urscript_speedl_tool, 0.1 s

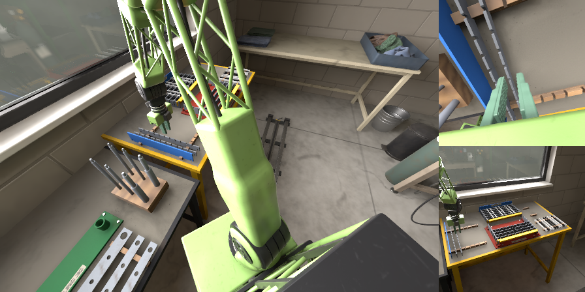R -261 561 577, 0 100 0, 41 0 91, 19. Base. Camera 627, 0 76 65, 100 0 0

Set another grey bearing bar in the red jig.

speedl(in_tool([0.004, -0.025, 0.020, 0.01, 0.01, -0.09]), a=5)
rq_move(208)
set_base([0.000, 0.000, 0.00])
